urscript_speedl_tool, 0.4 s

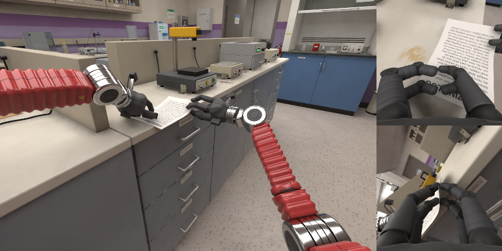R 17 240 651, -82 0 57, 31 84 44, 0, tips 19 -5 148, 18 9 148, -18 8 148, -18 -7 148. L -150 250 603, 22 61 76, 96 0 -27, 1, tips 0 6 146, 18 -11 108, -18 -11 108, -18 11 108. Camera 1203, 0 45 89, 100 0 0

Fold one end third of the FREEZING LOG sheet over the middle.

speedl(in_tool([-0.005, -0.050, 0.000, -0.01, 0.00, -1.32]), a=5) # right
rq_move(255) # right
set_thumb([0.000, 0.000, 0.000]) # right
set_index([0.000, 0.000, 0.000]) # right
set_middle([0.000, 0.000, 0.000]) # right
set_ring([0.000, 0.000, 0.000]) # right
speedl(in_tool([0.000, 0.000, 0.000, 0.00, 0.00, 0.00]), a=5) # left
rq_move(239) # left
set_thumb([0.000, 0.000, 0.000]) # left
set_index([0.000, 0.000, 0.000]) # left
set_middle([0.000, 0.000, 0.000]) # left
set_ring([0.000, 0.000, 0.000]) # left
